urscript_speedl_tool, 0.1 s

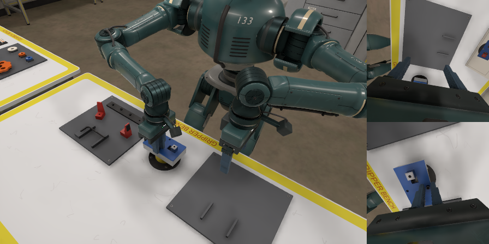R -62 580 504, -1 100 -1, -61 -1 -80, 16. L 139 477 389, 0 100 -1, -59 -1 -81, 85. Base. Camera 1459, 2 68 73, 100 -3 0

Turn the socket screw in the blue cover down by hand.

speedl(in_tool([0.000, 0.000, 0.000, 0.00, 0.00, 0.00]), a=5) # right
rq_move(228) # right
speedl(in_tool([0.000, 0.000, 0.000, 0.00, 0.00, 0.00]), a=5) # left
rq_move(58) # left
set_base([0.000, 0.000, 0.00])
